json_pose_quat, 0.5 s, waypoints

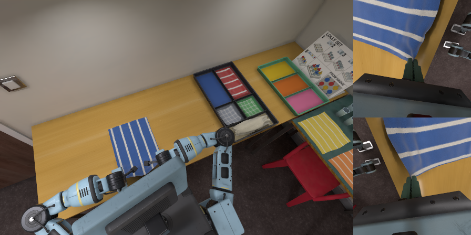R 420 -118 902, 22 0 -98, 98 0 22, 1. L 419 112 900, 22 0 -98, -98 0 -22, 2. Base. Camera 167 -47 1943, 41 -22 -89, -41 -91 4
{"right": {"position": [0.420, -0.118, 0.902], "rotation": [0.079, 0.704, 0.701, 0.078], "gripper": 0.001}, "left": {"position": [0.419, 0.112, 0.900], "rotation": [0.078, -0.701, 0.704, -0.079], "gripper": 0.002}, "base": [0.000, 0.000, 0.000]}

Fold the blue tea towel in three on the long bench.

{"right": {"position": [0.400, -0.117, 0.880], "rotation": [0.061, 0.706, 0.703, 0.062], "gripper": 0.000}, "left": {"position": [0.400, 0.110, 0.877], "rotation": [0.063, -0.703, 0.706, -0.063], "gripper": 0.000}}
